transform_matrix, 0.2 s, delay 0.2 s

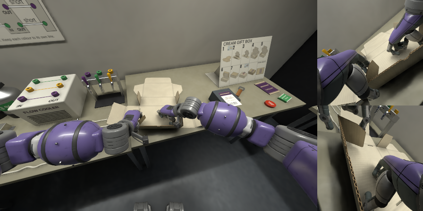R 482 -43 -1, 0 -1 -100, 68 73 0, 30, tips 16 16 107, 16 78 107, 6 44 75, -10 40 66. L 425 101 60, 21 -1 -98, -98 4 -21, 55, tips 15 -12 124, 24 -83 125, 7 -82 125, -10 -41 66. Base. Head 0 50. Camera 158 0 521, 65 0 -76, 0 -100 0
right matrix: -0.729 0.684 0.001 0.482 0.684 0.729 -0.006 -0.043 -0.005 -0.003 -1.000 -0.001; gripper: 0.030; thumb: 0.016 0.016 0.107; index: 0.016 0.078 0.107; middle: 0.006 0.044 0.075; ring: -0.010 0.040 0.066
left matrix: -0.038 -0.977 0.211 0.425 -0.999 0.036 -0.012 0.101 0.004 -0.212 -0.977 0.060; gripper: 0.055; thumb: 0.015 -0.012 0.124; index: 0.024 -0.083 0.125; middle: 0.007 -0.082 0.125; ring: -0.010 -0.041 0.066
base: 0.000 0.000 0.000
head: -0.001 0.871

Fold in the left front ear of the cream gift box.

right matrix: -0.730 0.684 -0.007 0.481 0.684 0.730 -0.009 -0.043 -0.001 -0.011 -1.000 -0.011; gripper: 0.033; thumb: 0.016 0.015 0.108; index: 0.015 0.082 0.108; middle: 0.006 0.043 0.075; ring: -0.010 0.039 0.067
left matrix: -0.021 -0.977 0.211 0.427 -1.000 0.020 -0.009 0.088 0.005 -0.212 -0.977 0.058; gripper: 0.048; thumb: 0.015 -0.017 0.124; index: 0.023 -0.083 0.125; middle: 0.007 -0.077 0.125
head: 0.001 0.870
